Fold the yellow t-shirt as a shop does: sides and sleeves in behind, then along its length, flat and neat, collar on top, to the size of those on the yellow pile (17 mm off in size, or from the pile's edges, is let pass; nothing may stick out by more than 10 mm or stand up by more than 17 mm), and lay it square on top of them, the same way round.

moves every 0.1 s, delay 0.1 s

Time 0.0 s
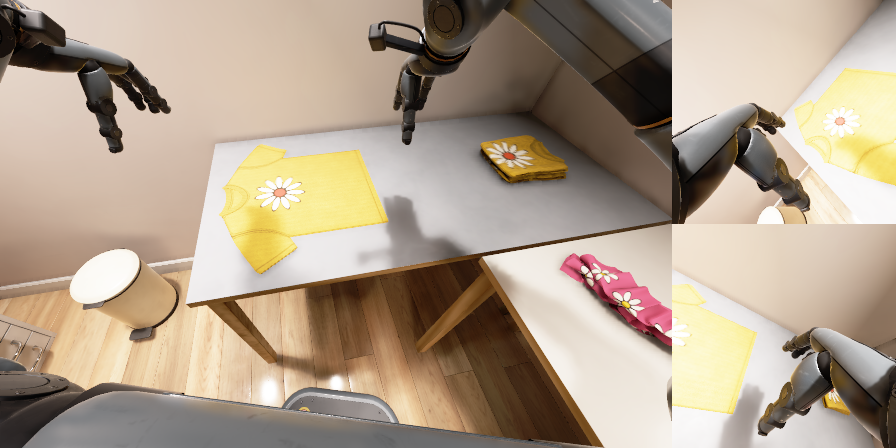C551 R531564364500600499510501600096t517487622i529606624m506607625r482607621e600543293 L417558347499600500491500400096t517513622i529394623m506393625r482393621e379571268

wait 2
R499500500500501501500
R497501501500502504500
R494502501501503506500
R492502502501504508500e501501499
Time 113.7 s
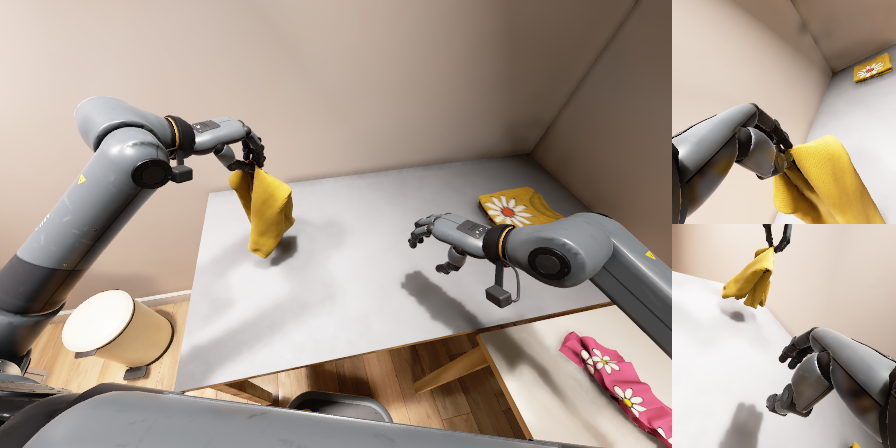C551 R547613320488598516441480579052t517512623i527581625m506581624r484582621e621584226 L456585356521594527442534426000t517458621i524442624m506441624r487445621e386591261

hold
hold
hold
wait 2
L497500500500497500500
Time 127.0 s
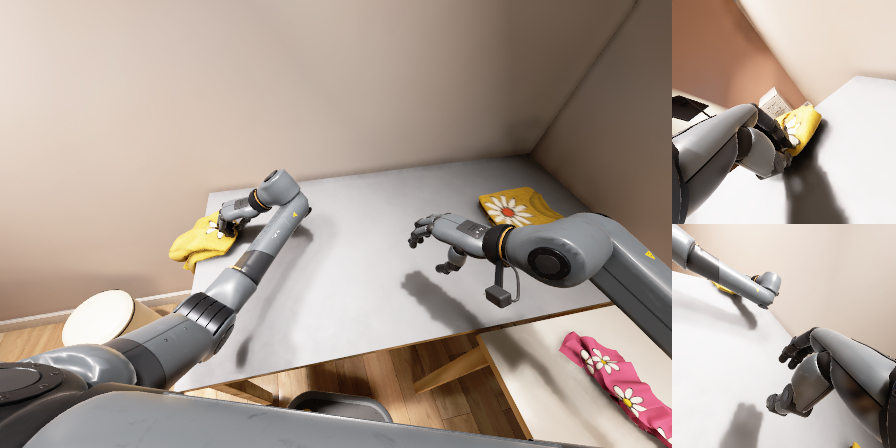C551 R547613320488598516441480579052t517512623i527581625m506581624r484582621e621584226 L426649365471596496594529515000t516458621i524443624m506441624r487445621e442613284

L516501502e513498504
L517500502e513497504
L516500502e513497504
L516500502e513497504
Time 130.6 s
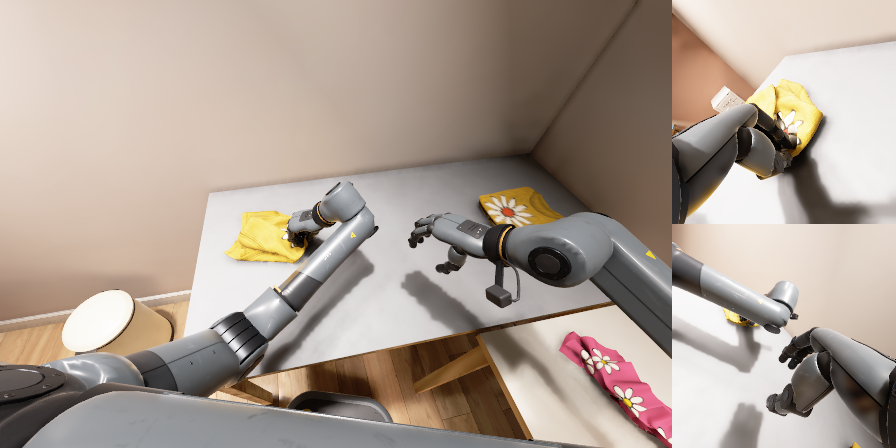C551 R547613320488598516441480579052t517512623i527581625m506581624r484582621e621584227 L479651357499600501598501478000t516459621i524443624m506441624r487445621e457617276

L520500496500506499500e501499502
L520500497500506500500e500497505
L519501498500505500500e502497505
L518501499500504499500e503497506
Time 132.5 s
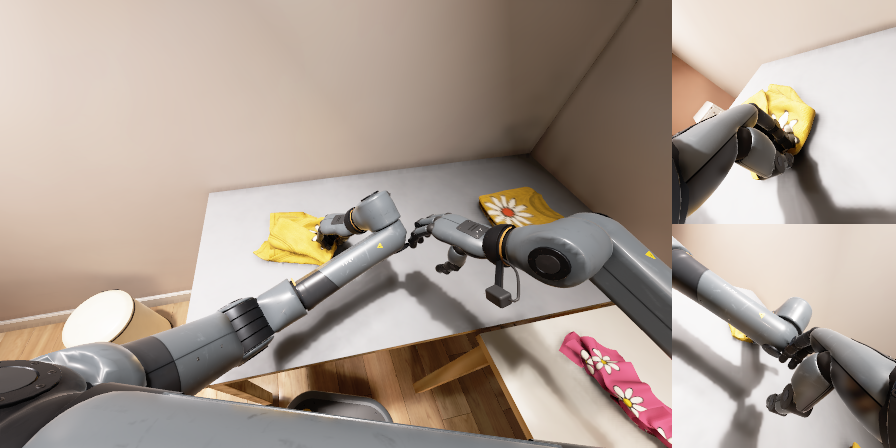C551 R547613320488598516441480579052t517512623i527581625m506581624r484582621e621584226 L499651355500600500592500461006t517463623i525440624m506440624r486441621e459613282

L499499500500501500500t500506500i500495500m500495500r500495500
L499498500t500502500i500498500m500498500r500498500
L499495501500502500500t500504500i500496500m500496500r500496500
L499491501500503500500t500502500i500498500m500498500
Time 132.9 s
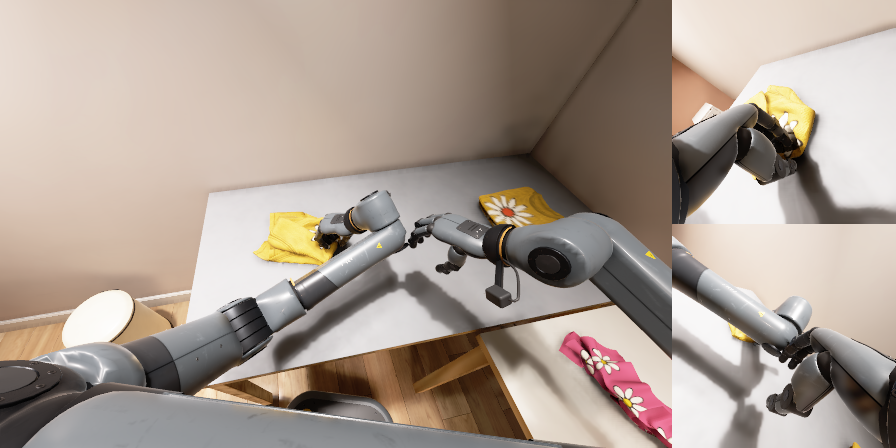C551 R547613320488598516441480579052t517512623i527581625m506581624r484582621e621584226 L499651355500600500591500459020t517472623i525435625m506435624r486435621e459613282

L498487501500505500500t500503500i500498500m500497500r500497500
L497484501500507500500i500498500r500498500e495502499
L496481502500508500500t500502500m500498500r500498500e496503497
L495480502500509500500e496502497
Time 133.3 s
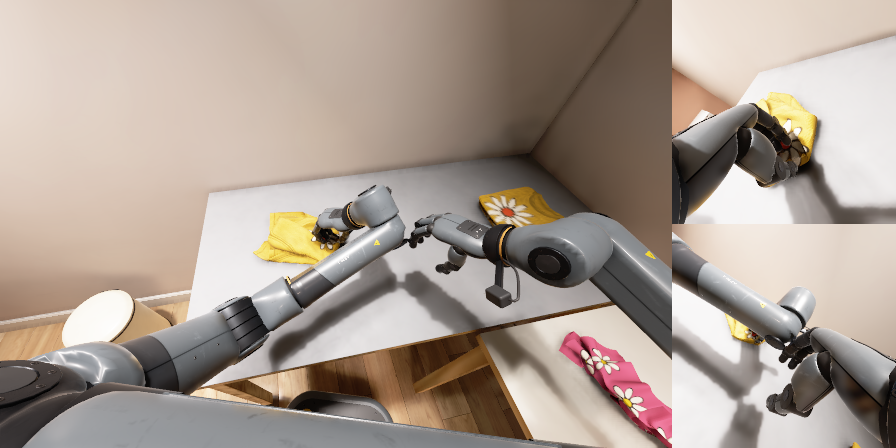C551 R547613320488598516441480579052t517512623i527581625m506581624r484582621e621584226 L498646356500600500588500453026t517474623i525432625m506432624r486432621e457614282

L495480502500510500500i500499500
L494482503500510500500
L492484503500510500500
L491485504500511500500
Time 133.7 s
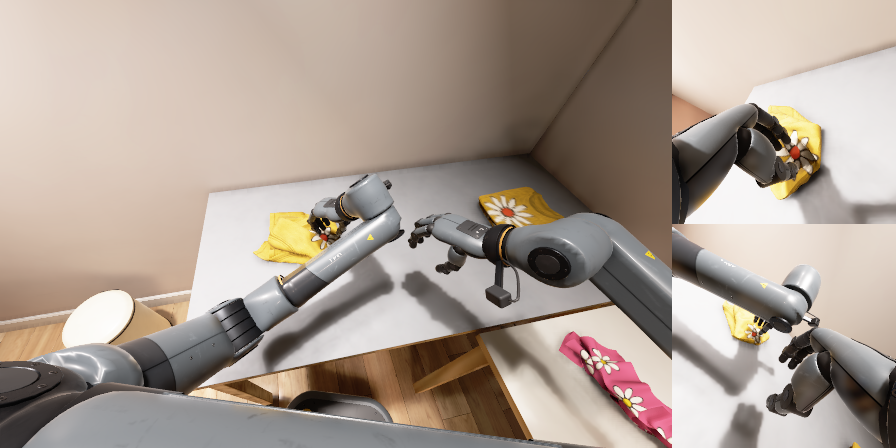C551 R547613320488598516441480579052t517512623i527581625m506581624r484582621e621584226 L496637357500600500581500441028t517475623i526431625m506431624r485431621e454614282

L488485504500512500500
L485485504500513500500
L482485505500514500500
L480485506500514500500i500501500
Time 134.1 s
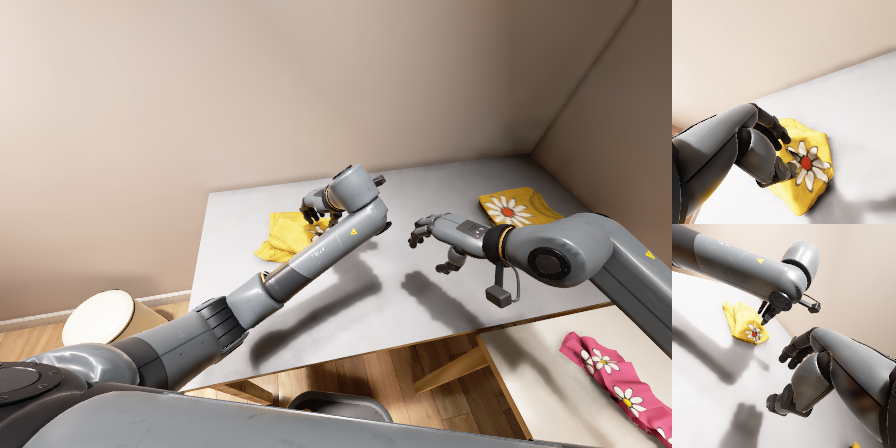C551 R547613320488598516441480579052t517512623i527581625m506581624r484582621e621584226 L491631358500600500569500427028t517475623i526430625m506431624r485431621e446614283

L479485506500515500500
L478486506500516500500m500501500
L477487507500516500500
L476488507500516499500t500499500i500501500m500499500r500501500e472496498
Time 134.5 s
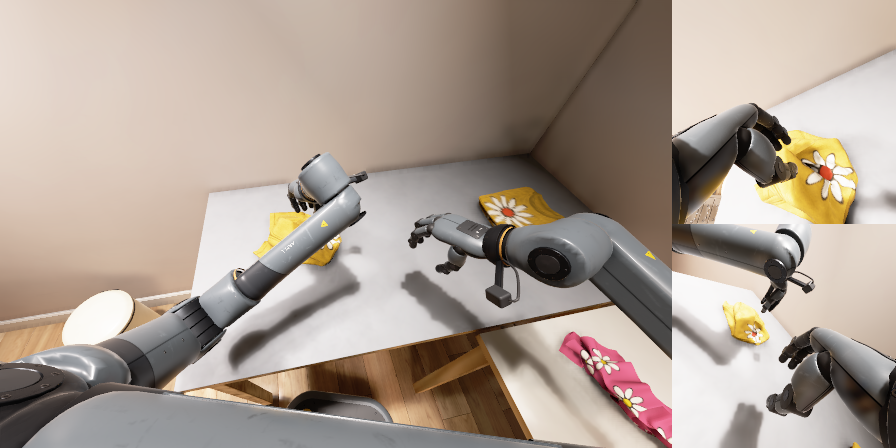C551 R547613320488598516441480579052t517512623i527581625m506581624r484582621e621584226 L482624361500600500551500414028t517476623i526431625m506431624r485431621e436614282

L477489507500515499500m500501500e472495497
L477489507501515500500m500500501
L479490506501515500500m500501500
L480492506500515500500r500501500
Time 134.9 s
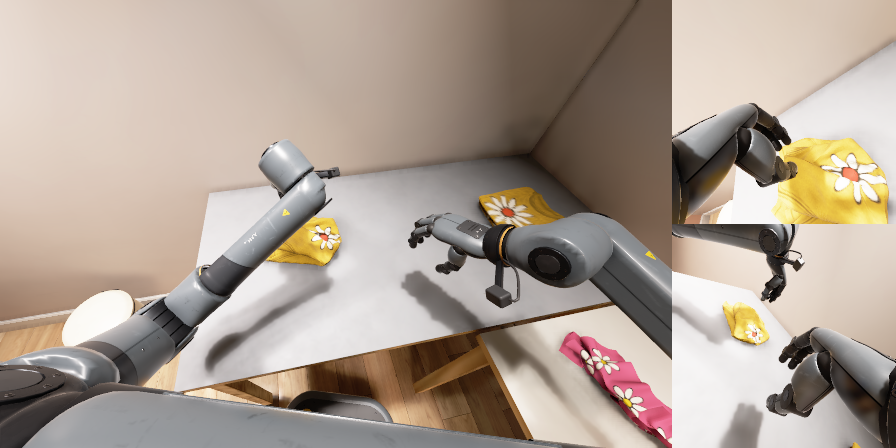C551 R547613320488598516441480579052t517512623i527581625m506581624r484582621e621584226 L472620364500600500529500404026t517475623i525432625m506431625r485431621e425612281

L481494506500515500500m500501500
L481495506500514500500i500501500
L481496507500514500500t500496499i500503499m500501499
L482495507500514499500t500498500i500501500m500502500r500501500
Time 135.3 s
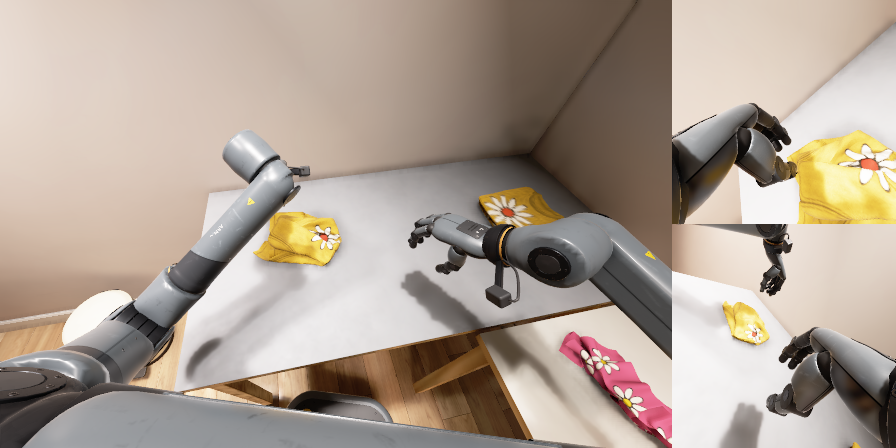C551 R547613320488598516441480579052t517512623i527581625m506581624r484582621e621584226 L463617367500600500507500400026t517475623i525432625m506432625r486432621e416610279

L483495506500514499500t500497500i500502500
L483496506501514500500t500500501r500502500
L482496507501513500500t500498500m500501500
L482496507500513500500t501493498i500504499m500502499r500502500
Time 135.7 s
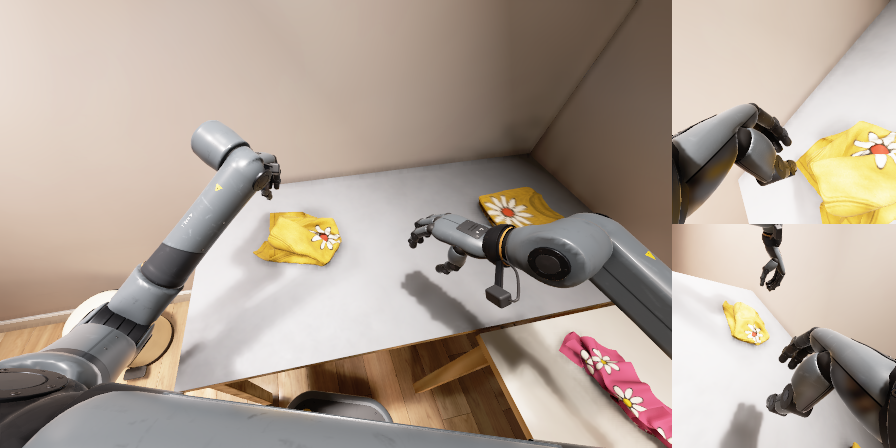C551 R547613320488598516441480579052t517512623i527581625m506581624r484582621e621584226 L456615369500600500485500401021t517472623i525435625m506434625r486433621e410607277

L482496507500514500500t500499500i500501500m500501500
L483496507500514500500t500500501i500501500m500502500r500502500
L483497507500514500500t500499500m500501500
L483497507500513499500t500499500i500501500m500502500
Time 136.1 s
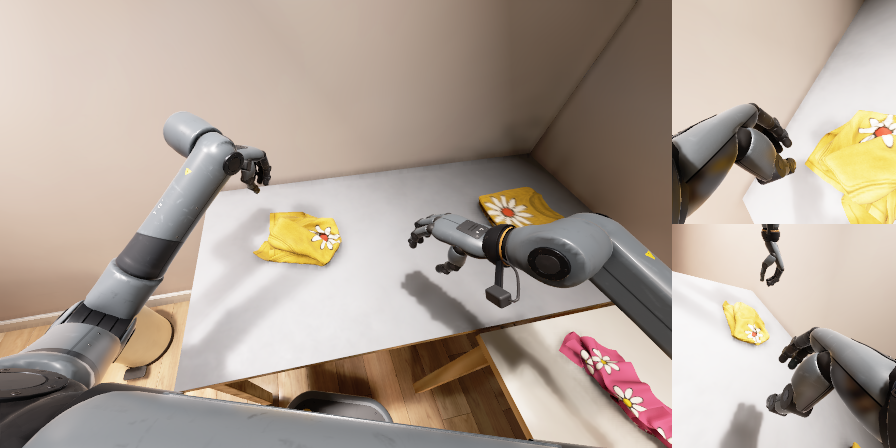C551 R547613320488598516441480579052t517512623i527581625m506581624r484582621e621584226 L448614372500600500465500406017t517470623i525436624m506435625r486435621e405604277

L483498507500513499500t500497499r500501500
L482498507501513500500t500494498i500503499m500502499r500502500
L483498507501514500500t500501500i500500501m500501500
L485498507500513500500t500496499i500502499m500501499
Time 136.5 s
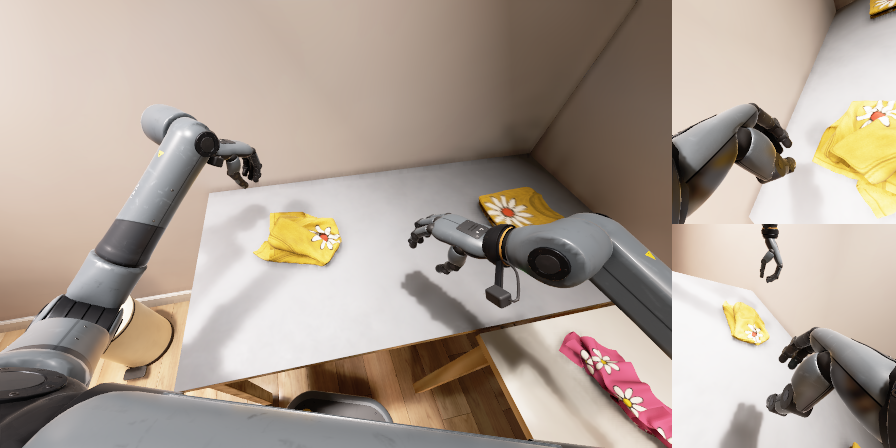C551 R547613320488598516441480579052t517512623i527581625m506581624r484582621e621584226 L440613375500600500447500415013t517467623i525438624m506437624r486437621e402600279

L491499505500508500500t501492498i500505498m500502499
Lt500502501i500501500m500501500
Lt500502501i500500501m500500501
L500499499t500498499i500502500m500501500
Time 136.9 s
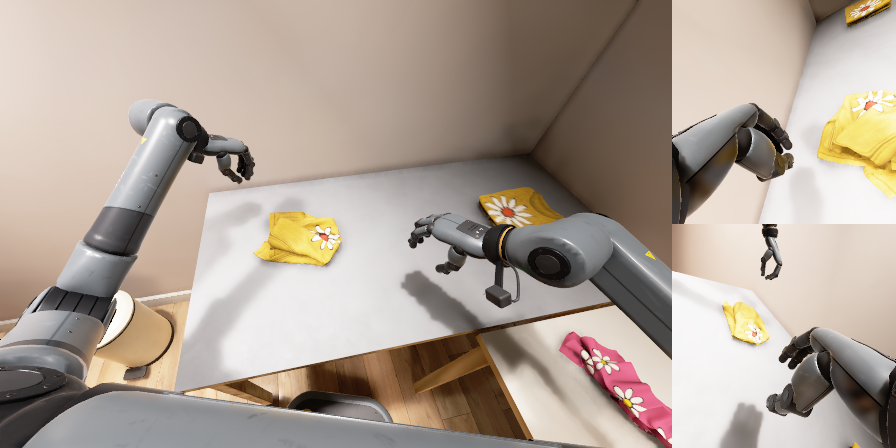C551 R547613320488598516441480579052t517512623i527581625m506581624r484582621e621584226 L436613377500600500437500423005t518461621i525441623m506439623r486438621e401597280

Lt500503501i500499500m500500501
hold
Li500497501
R497498500500499501500
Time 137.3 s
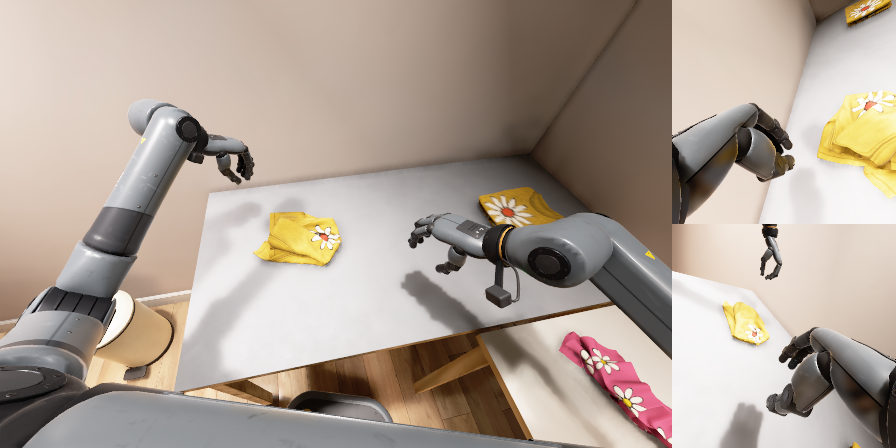C551 R547613320488598516441480579052t517512623i527581625m506581624r484582621e621584226 L436613377500600500437500422010t517466623i525440624m506439625r486438621e401597280

R491496501501497504500
R485492502501495507500e499504506
R479489503502493510500e498504510
R475484505503492512500e498506512
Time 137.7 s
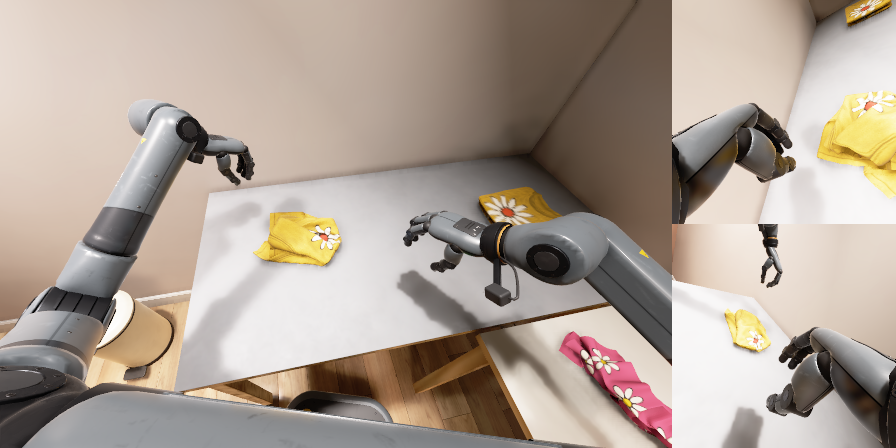C551 R543611320482597516439476576052t517512623i527581625m506581624r484582621e621586228 L436613377500600500437500422012t517467623i525438625m506439625r486438621e401597281

R471480506504491515500e496508514
R468475507504491518500e495508517
R467471509505491520500e494509520
R467467512505492522500e493510522
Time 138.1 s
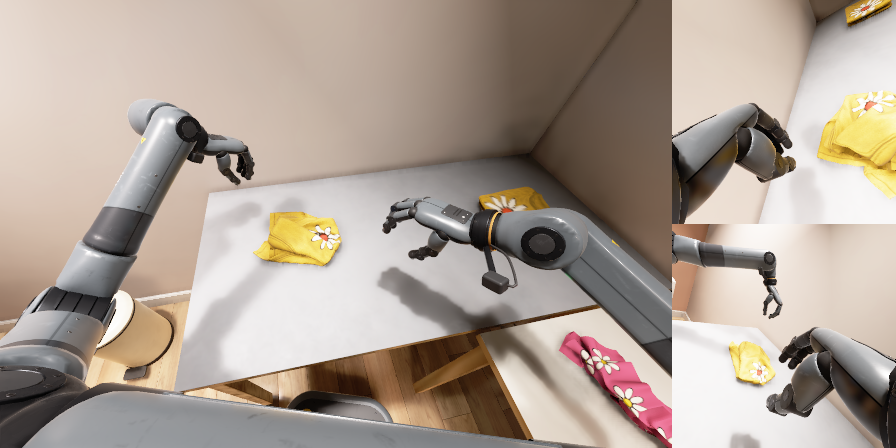C551 R530602323460590517437460566052t517512623i527581625m506581624r484582621e619588234 L436612377500600500437500422012t517467623i525438625m506439625r486438621e401597280

R468465516505493523500e491509525
R471464520504496523500e490508527
R474466524503498523500e489508529
R476470529501500522500e488506531
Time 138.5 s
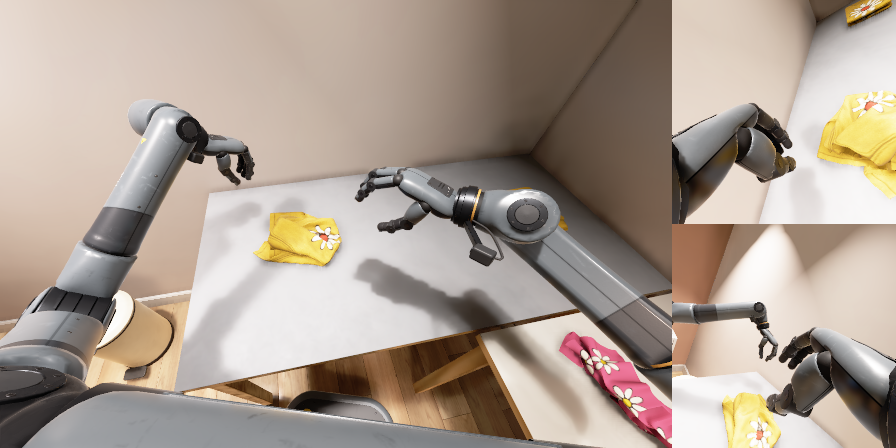C551 R515586329431571516448436557052t517512623i527581625m506581624r484582621e616592246 L436613377500600500437500422012t517467623i525438625m506439625r486438621e401597280

R477476534499503520500e486504533
R477485538496506516500e485502533
R477497541494508512500e484500534
R474508541492508507500e482497535
